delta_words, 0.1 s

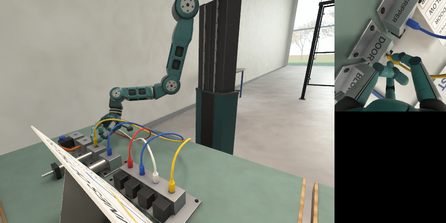R -300 317 636, -27 37 -89, -15 -93 -34, 20, tips 0 29 105, 11 7 152, -11 7 152. Base. Camera 387, -1 30 95, 100 4 0

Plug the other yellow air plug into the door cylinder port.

R down 4 near 1 tipaway 0 close 15t500500500i489493494m513493493 B500500500
